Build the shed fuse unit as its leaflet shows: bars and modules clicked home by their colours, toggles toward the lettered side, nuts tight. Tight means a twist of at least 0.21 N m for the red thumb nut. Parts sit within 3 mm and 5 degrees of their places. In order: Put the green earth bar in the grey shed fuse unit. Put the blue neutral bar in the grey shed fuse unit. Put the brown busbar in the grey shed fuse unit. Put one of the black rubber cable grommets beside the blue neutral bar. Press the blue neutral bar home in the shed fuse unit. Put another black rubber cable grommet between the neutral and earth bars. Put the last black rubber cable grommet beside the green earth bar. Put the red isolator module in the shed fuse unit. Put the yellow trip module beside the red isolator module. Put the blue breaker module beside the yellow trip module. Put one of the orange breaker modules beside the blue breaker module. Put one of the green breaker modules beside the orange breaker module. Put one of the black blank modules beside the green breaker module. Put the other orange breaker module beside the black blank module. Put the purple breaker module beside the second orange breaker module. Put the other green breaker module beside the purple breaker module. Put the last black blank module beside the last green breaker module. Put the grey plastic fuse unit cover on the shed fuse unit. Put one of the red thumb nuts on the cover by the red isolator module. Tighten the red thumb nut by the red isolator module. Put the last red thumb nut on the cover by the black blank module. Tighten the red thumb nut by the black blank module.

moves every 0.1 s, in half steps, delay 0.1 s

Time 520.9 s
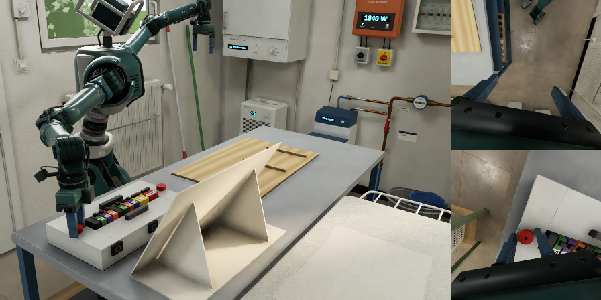C520 R415642479499600498481501598038e379593546 L476563777498600499430499572110e408536794

R500500500500388500500e496490500
R500500500500388500500e495490498
R500500500500388500500e495490498
R502498499500388500500e496490501
R500500500498390501500e497490499
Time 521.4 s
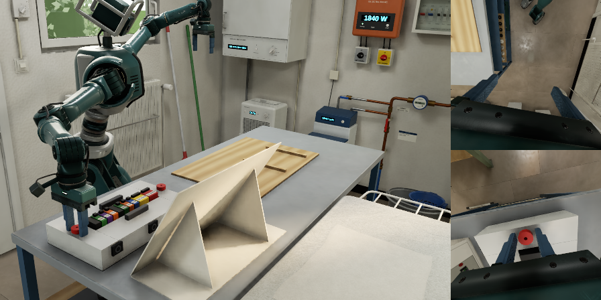C520 R415642480501600498407501536038e378590546 L476563777498600499430499572110e408536794

R500500500500388500500e497490499
R498500501501388502500e497492499
R500500500500388500500e497492499
R502500499500388500500e498492501
R500500500500390500500e497492499
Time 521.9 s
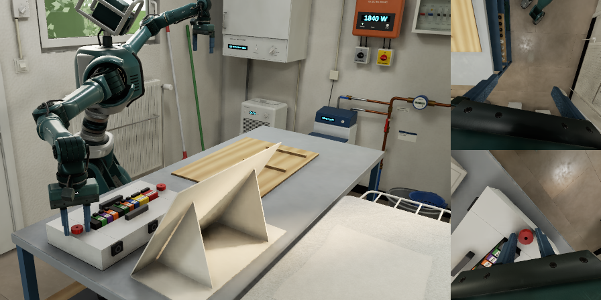C520 R414642482501600499419501441038e377588546 L476563777498600499430499572110e408536794

R500500500500388500500e497492499
R500498500500388500500e497492499
R500500500500388500500e500494500
R500500500500388500500e500494500
R500500500500388500500e499494498
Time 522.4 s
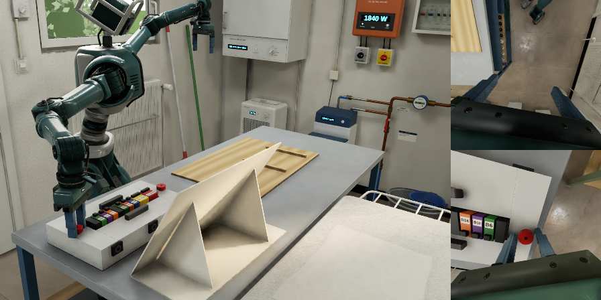C520 R413642482501600501507501400038e377586546 L476563777498600499430499572110e407535794

R500502500501388502500e501494497
R502500499500386500500e499494498
R500500500500388500500e498494501
R500500500500388500500e498496501
R500500500500402500500e500496500
